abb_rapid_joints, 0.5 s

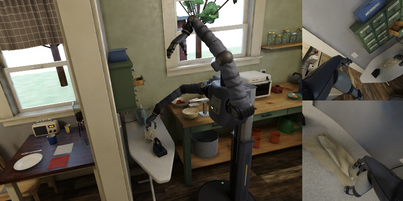R joints 48 71 -68 94 63 -37 21, 545 -404 902, 0 0 -100, 99 17 0, 40, tips 15 9 124, 15 84 125, 7 44 73, -10 41 63, -22 40 57. L joints 163 -6 -100 39 124 -109 48, 370 -50 1605, 0 0 -100, -100 0 0, 96, tips 15 12 123, 21 -106 124, 4 -106 125, -13 -107 122, -28 -104 102. Torso joints 776. Camera 763 1162 1794, -14 -92 -36, -98 19 -10
T_ROB_R: MoveAbsJ [47.5,71.1,-68.4,93.9,62.7,-36.7,20.8], vmax, fine, tool0;
T_ROB_R: g_MoveTo 39.7;
T_ROB_R: Set_thumb [14.8,9.1,124.3];
T_ROB_R: Set_index [15.3,84.1,125.1];
T_ROB_R: Set_middle [6.6,43.6,72.9];
T_ROB_R: Set_ring [-9.9,40.8,63.3];
T_ROB_R: Set_little [-21.6,39.5,57.3];
T_ROB_L: MoveAbsJ [163.0,-6.2,-99.6,39.0,123.5,-109.1,48.1], vmax, fine, tool0;
T_ROB_L: g_MoveTo 96.0;
T_ROB_L: Set_thumb [15.0,12.0,123.1];
T_ROB_L: Set_index [21.1,-105.7,124.2];
T_ROB_L: Set_middle [4.0,-106.2,125.3];
T_ROB_L: Set_ring [-12.5,-106.9,121.5];
T_ROB_L: Set_little [-28.1,-104.4,102.2];
Set_torso [775.5];

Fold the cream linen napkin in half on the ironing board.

T_ROB_R: MoveAbsJ [48.3,71.8,-67.9,95.1,63.2,-38.1,20.8], vmax, fine, tool0;
T_ROB_R: g_MoveTo 39.2;
T_ROB_R: Set_thumb [15.2,9.2,124.3];
T_ROB_R: Set_index [15.3,84.7,125.0];
T_ROB_R: Set_middle [6.6,43.2,74.5];
T_ROB_R: Set_ring [-9.9,39.8,65.7];
T_ROB_R: Set_little [-21.7,39.5,59.1];
T_ROB_L: MoveAbsJ [163.0,-6.2,-99.6,39.1,123.6,-109.1,48.1], vmax, fine, tool0;
